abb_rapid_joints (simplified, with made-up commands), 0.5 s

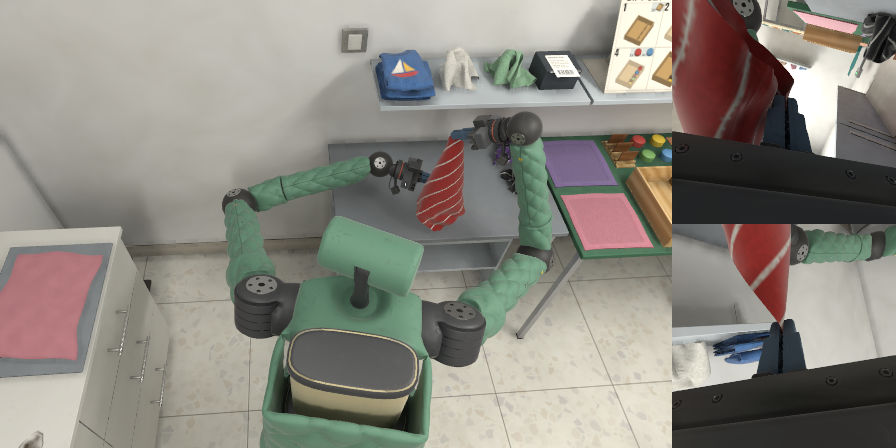R joints 61 35 -6 124 -90 103 -171, 633 -221 1152, 41 71 -57, -87 50 0, 2. L joints 66 26 -70 106 125 -31 -52, 678 -220 900, -16 -98 -8, 99 -16 -1, 2. Torso joints 453. Base. Camera -488 7 2120, 61 6 -79, 14 -99 3
T_ROB_R: MoveAbsJ [60.5,34.7,-6.4,124.0,-89.9,102.9,-171.4], v10, fine, tool0;
T_ROB_R: g_MoveTo 1.8;
T_ROB_L: MoveAbsJ [66.1,25.6,-69.6,106.1,124.9,-31.1,-51.5], v10, fine, tool0;
T_ROB_L: g_MoveTo 1.9;
Set_torso [453.2];
Set_base [0.0,0.0,0.0];

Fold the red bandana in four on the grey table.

T_ROB_R: MoveAbsJ [61.0,37.0,-7.8,124.5,-89.7,101.5,-168.6], v20, fine, tool0;
T_ROB_R: g_MoveTo 0.2;
T_ROB_L: MoveAbsJ [67.9,26.9,-71.1,107.3,123.7,-30.5,-49.3], v20, fine, tool0;
T_ROB_L: g_MoveTo 3.7;
